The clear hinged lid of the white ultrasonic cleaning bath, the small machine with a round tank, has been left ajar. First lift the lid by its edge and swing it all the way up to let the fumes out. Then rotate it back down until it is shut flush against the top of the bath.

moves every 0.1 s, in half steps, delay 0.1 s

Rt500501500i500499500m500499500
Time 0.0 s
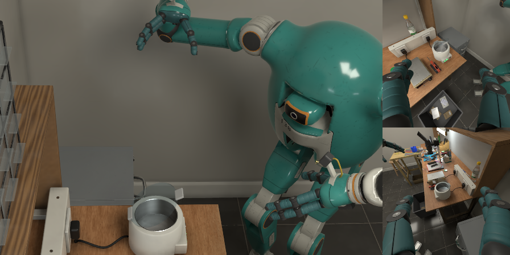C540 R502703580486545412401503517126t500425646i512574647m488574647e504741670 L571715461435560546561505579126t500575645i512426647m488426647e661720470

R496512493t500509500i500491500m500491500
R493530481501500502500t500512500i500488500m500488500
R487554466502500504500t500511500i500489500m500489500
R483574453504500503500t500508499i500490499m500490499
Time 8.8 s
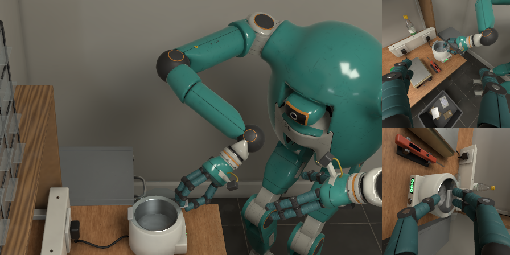C540 R520769499432558454445419479023t500480645i512519646m488519646e507719576 L571715461435560546561505579126t500575645i512426647m488426647e661720470

R504532500507498510500e523494475
R504528500505500506500e516500483
R502522499504500504500e513498487
R500514500e509496491
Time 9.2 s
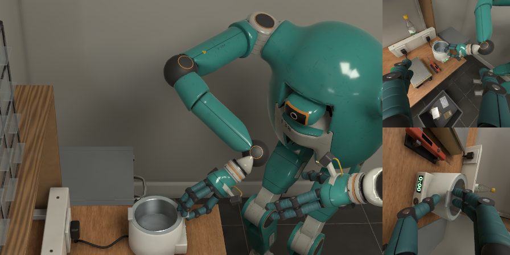C540 R521778499428555457452416474023t500480645i512519646m488519646e512718571 L571715461435560546561505579126t500575645i512426647m488426647e661720470

hold
Ri500498500
Ri500497500m500497500
Ri500496500
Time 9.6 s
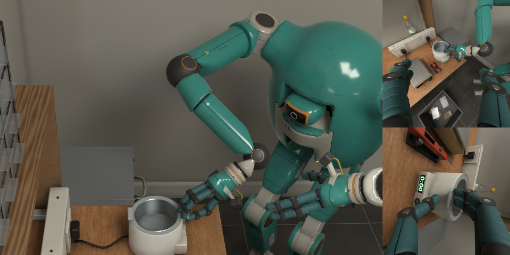C540 R521779500427554458454416473025t500480645i512522647m488521647e513717569 L571715461435560546561505579126t500575645i512426647m488426647e661720470

R504500500t500497500i500499500m500499500
R513490500503500496500m500500499
R528470502505500493500t500491500i500506499m500507499
R541448502504500491500t500484500i500516500m500517500
R547438503504500491500t500494500i500508500m500508500
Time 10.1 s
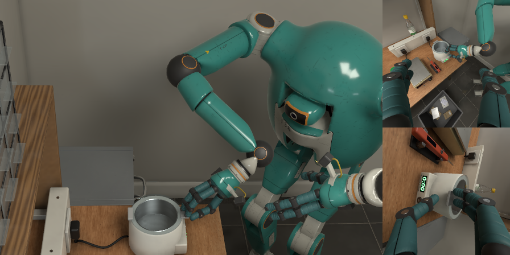C540 R525776500429556459451417471029t500476645i512522647m488522646e514715569 L571715461435560546561505579126t500575645i512426647m488426647e661720470

R544434503506500490500t500490500i500512500m500511500
R535440503506500490500t500496500i500505500m500504500
R525452501504500494500t500488500i500512500m500512500
R516468501503502496500t500482500i500518500m500518500e508470498
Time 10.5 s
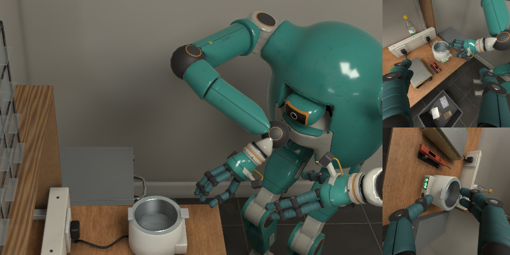C540 R534762501433563461446422468054t500464646i512535647m488535646e516707567 L571715461435560546561505579126t500575645i512426647m488426647e661720470

Rt500475500i500524500m500524500
R502498499500500500500t500473500i500527500m500525500
Rt500479500i500520500m500520500
Rt500488500i500513499
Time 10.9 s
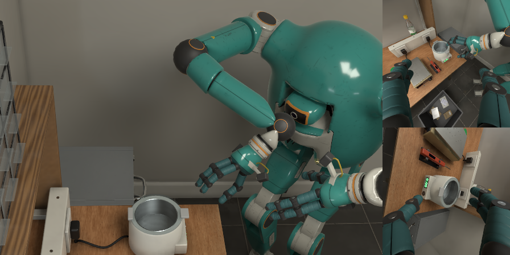C540 R536758501434564462444423467102t500440646i512559648m488558647e517703567 L571715461435560546561505579126t500575645i512426647m488426647e662719470

Rt500494500i500508499m500509499
Rt500495499
Rt500497500
Rt500499499m500501500
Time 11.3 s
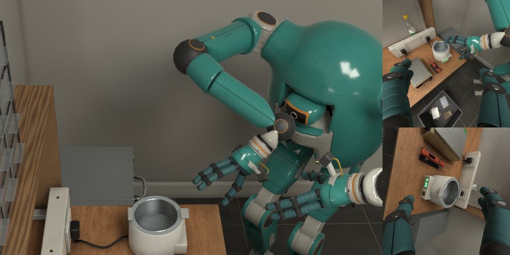C540 R536758501434564462445423467126t500426646i512574647m488573646e517703567 L571715461435560546561505579126t500575645i512426647m488426647e662719470

hold
hold
hold
hold
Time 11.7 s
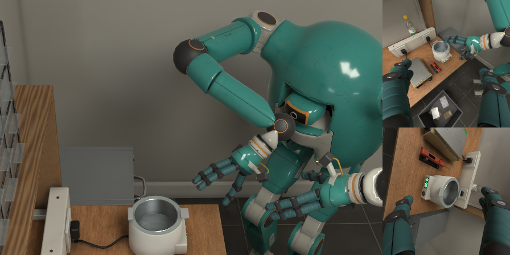C540 R536758501434564462445423468126t500425645i512574646m488574646e517703567 L571715461435560546561505579126t500575645i512426647m488426647e662719470

hold
hold
hold
hold
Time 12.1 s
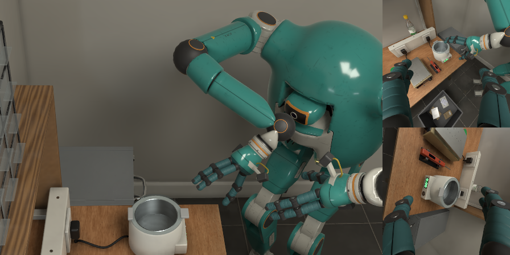C540 R536758501434564462445423468126t500425645i512574646m488574646e517703567 L571715461435560546561505579126t500575645i512426647m488426647e662719470

hold
hold
hold
hold
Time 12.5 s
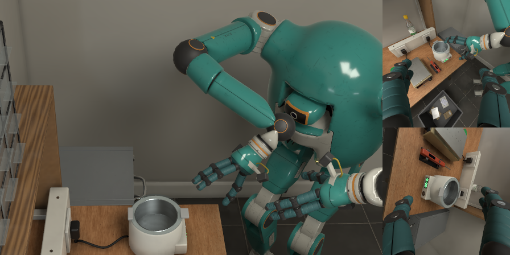C540 R536758501434564462445423468126t500425645i512574646m488574646e517703567 L571715461435560546561505579126t500575645i512426647m488426647e662719470

done
